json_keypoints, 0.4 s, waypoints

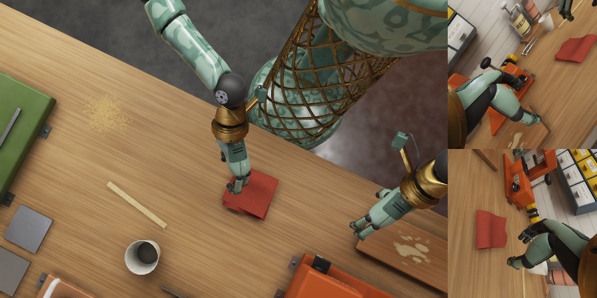R 429 -100 96, 30 -13 -94, 69 71 12, 42, tips 13 11 105, 18 65 105, 3 67 105. L 383 169 124, 5 -2 -100, -97 23 -6, 65, tips 13 0 104, 18 -78 105, 3 -78 105. Camera 478 -83 936, -10 -6 -99, -44 90 -1
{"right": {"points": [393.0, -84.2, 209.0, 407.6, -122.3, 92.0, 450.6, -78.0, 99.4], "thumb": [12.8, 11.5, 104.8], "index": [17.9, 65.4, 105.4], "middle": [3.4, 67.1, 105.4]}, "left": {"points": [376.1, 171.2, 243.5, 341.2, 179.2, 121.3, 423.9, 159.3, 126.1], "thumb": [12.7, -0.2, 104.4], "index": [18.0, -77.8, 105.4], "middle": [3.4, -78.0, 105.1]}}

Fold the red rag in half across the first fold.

{"right": {"points": [399.8, -33.3, 172.0, 445.4, -74.0, 64.7, 466.1, -20.0, 68.7], "thumb": [12.8, 13.6, 104.4], "index": [17.9, 65.0, 105.0], "middle": [3.4, 64.5, 105.0]}, "left": {"points": [375.6, 171.1, 243.5, 340.8, 179.0, 121.2, 423.5, 159.1, 126.1], "index": [18.0, -78.3, 105.3], "middle": [3.4, -78.1, 105.1]}}
